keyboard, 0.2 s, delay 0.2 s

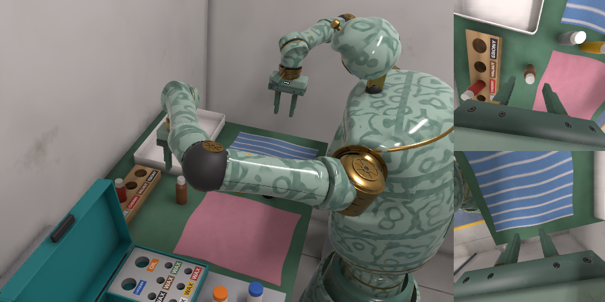R 215 744 1227, -2 100 -7, -94 1 34, 38. L -88 751 931, -1 100 -1, 95 0 -31, 56. Base. Camera 869, 3 60 80, 100 -5 0

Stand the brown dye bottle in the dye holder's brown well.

L> f25
